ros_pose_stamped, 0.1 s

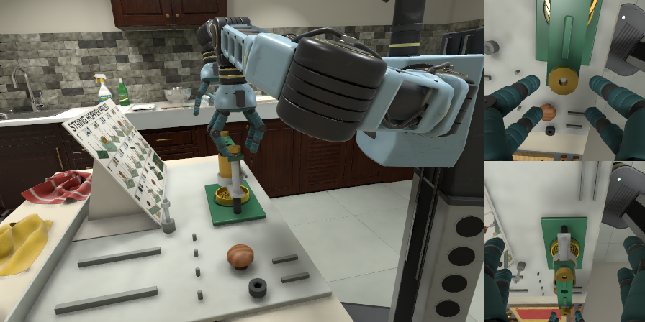R 528 -70 241, -10 24 -97, -92 -38 0, 112, tips 18 -66 131, 19 66 131, -19 66 131, -19 -66 131. L 419 181 201, 0 0 -100, -88 -47 0, 47, tips 19 32 131, 19 -32 131, -19 -31 131, -19 31 131. Base. Camera 295 754 377, 19 -92 -34, -98 -18 -4
right_pose: {position: {x: 0.5276, y: -0.0704, z: 0.2407}, orientation: {x: -0.825, y: 0.550, z: 0.108, w: 0.073}}
right_gripper: {position: 0.1117}
right_thumb: {thumb_x: 0.0181, thumb_y: -0.0663, thumb_z: 0.1311}
right_index: {index_x: 0.0186, index_y: 0.0659, index_z: 0.1310}
right_middle: {middle_x: -0.0186, middle_y: 0.0660, middle_z: 0.1309}
right_ring: {ring_x: -0.0186, ring_y: -0.0660, ring_z: 0.1308}
left_pose: {position: {x: 0.4194, y: 0.1815, z: 0.2009}, orientation: {x: -0.859, y: 0.513, z: -0.001, w: 0.000}}
left_gripper: {position: 0.0472}
left_thumb: {thumb_x: 0.0187, thumb_y: 0.0318, thumb_z: 0.1315}
left_index: {index_x: 0.0186, index_y: -0.0316, index_z: 0.1313}
left_middle: {middle_x: -0.0186, middle_y: -0.0309, middle_z: 0.1311}
left_ring: {ring_x: -0.0186, ring_y: 0.0307, ring_z: 0.1313}
base: {forward: 0.0000, left: 0.0000, turn_left: 0.000}

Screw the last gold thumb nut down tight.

right_pose: {position: {x: 0.5276, y: -0.0703, z: 0.2407}, orientation: {x: -0.825, y: 0.550, z: 0.108, w: 0.073}}
right_thumb: {thumb_x: 0.0181, thumb_y: -0.0662, thumb_z: 0.1311}
right_index: {index_x: 0.0186, index_y: 0.0658, index_z: 0.1310}
right_middle: {middle_x: -0.0186, middle_y: 0.0656, middle_z: 0.1310}
right_ring: {ring_x: -0.0186, ring_y: -0.0656, ring_z: 0.1309}
left_pose: {position: {x: 0.4130, y: 0.1757, z: 0.2013}, orientation: {x: -0.948, y: 0.319, z: 0.000, w: 0.000}}
left_gripper: {position: 0.0470}
left_thumb: {thumb_x: 0.0187, thumb_y: 0.0316, thumb_z: 0.1315}
left_ring: {ring_x: -0.0186, ring_y: 0.0308, ring_z: 0.1313}
